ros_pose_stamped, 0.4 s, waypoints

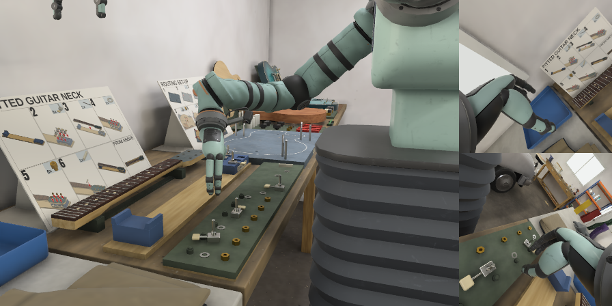R 347 89 82, 0 0 -100, -29 96 0, 32, tips 12 17 105, 18 62 106, 4 62 106. L 509 256 400, 0 0 -100, -100 0 0, 47, tips 13 2 104, 12 -80 105, 5 -36 62. Base. Camera 77 774 329, 32 -92 -24, -94 -33 0
right_pose: {position: {x: 0.3474, y: 0.0889, z: 0.0817}, orientation: {x: 0.145, y: -0.989, z: 0.001, w: 0.002}}
right_gripper: {position: 0.0321}
right_thumb: {thumb_x: 0.0121, thumb_y: 0.0171, thumb_z: 0.1048}
right_index: {index_x: 0.0175, index_y: 0.0617, index_z: 0.1059}
right_middle: {middle_x: 0.0039, middle_y: 0.0618, middle_z: 0.1057}
left_pose: {position: {x: 0.5086, y: 0.2555, z: 0.3997}, orientation: {x: 0.706, y: -0.708, z: 0.001, w: 0.000}}
left_gripper: {position: 0.0474}
left_thumb: {thumb_x: 0.0127, thumb_y: 0.0017, thumb_z: 0.1043}
left_index: {index_x: 0.0123, index_y: -0.0802, index_z: 0.1052}
left_middle: {middle_x: 0.0055, middle_y: -0.0364, middle_z: 0.0624}
base: {forward: 0.0000, left: 0.0000, turn_left: 0.000}

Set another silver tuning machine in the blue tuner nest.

right_pose: {position: {x: 0.3255, y: 0.1536, z: 0.0724}, orientation: {x: 0.165, y: -0.986, z: 0.000, w: -0.003}}
right_gripper: {position: 0.0325}
right_thumb: {thumb_x: 0.0123, thumb_y: 0.0174, thumb_z: 0.1048}
right_index: {index_x: 0.0175, index_y: 0.0620, index_z: 0.1059}
right_middle: {middle_x: 0.0039, middle_y: 0.0614, middle_z: 0.1056}
left_pose: {position: {x: 0.5086, y: 0.2557, z: 0.3997}, orientation: {x: 0.706, y: -0.708, z: 0.001, w: 0.000}}
left_gripper: {position: 0.0473}
left_thumb: {thumb_x: 0.0128, thumb_y: 0.0016, thumb_z: 0.1044}
left_index: {index_x: 0.0124, index_y: -0.0797, index_z: 0.1052}
left_middle: {middle_x: 0.0055, middle_y: -0.0364, middle_z: 0.0625}
base: {forward: 0.0001, left: 0.0001, turn_left: 0.000}
